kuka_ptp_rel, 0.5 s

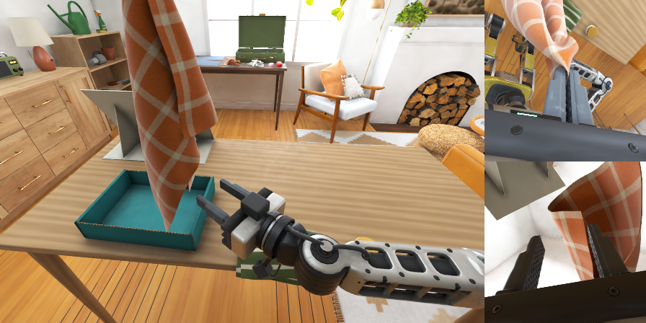R joints 59 33 -90 123 -32 -35 -89, 410 89 206, 57 82 0, -82 57 0, 49. L joints 143 26 -97 54 140 -113 68, 409 144 571, 4 -38 -93, 36 -86 36, 2. Torso joints 379. Base. Head 6 36. Camera 127 9 488, 81 8 -58, 10 -100 0

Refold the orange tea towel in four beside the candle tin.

R: PTP_REL {A1 1.80, A2 -9.07, A3 0.33, A4 -8.92, A5 2.42, A6 0.02, A7 -0.57}
L: GRIP(0.2)
